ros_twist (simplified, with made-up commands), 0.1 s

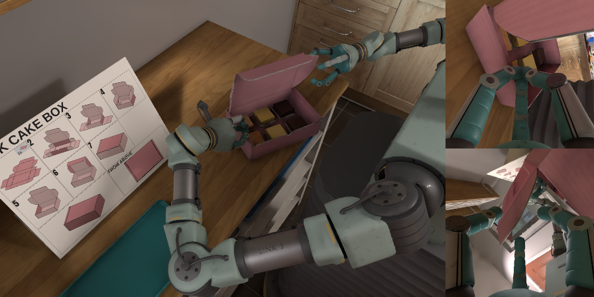R 396 -229 1001, 40 92 -1, -90 39 -19, 56, tips 0 -36 147, 31 18 147, -31 18 147. L 455 58 940, -10 -86 -50, -6 -49 87, 0, tips 0 9 148, 5 1 146, -5 1 146. Base. Camera 103 619 1686, 37 -50 -78, -79 -61 1

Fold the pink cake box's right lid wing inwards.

right_twist: {linear: {x: 0.000, y: 0.000, z: 0.000}, angular: {x: 0.00, y: 0.00, z: 0.00}}
right_gripper: {position: 0.056}
right_thumb: {thumb_x: 0.000, thumb_y: 0.000, thumb_z: 0.000}
right_index: {index_x: 0.000, index_y: 0.000, index_z: 0.000}
right_middle: {middle_x: 0.000, middle_y: 0.000, middle_z: 0.000}
left_twist: {linear: {x: 0.000, y: 0.000, z: 0.000}, angular: {x: 0.00, y: 0.00, z: 0.00}}
left_gripper: {position: 0.031}
left_thumb: {thumb_x: 0.000, thumb_y: 0.000, thumb_z: 0.000}
left_index: {index_x: 0.000, index_y: 0.000, index_z: 0.000}
left_middle: {middle_x: 0.000, middle_y: 0.000, middle_z: 0.000}
cmd_vel: {linear: {x: 0.000, y: 0.000}, angular: {z: 0.00}}
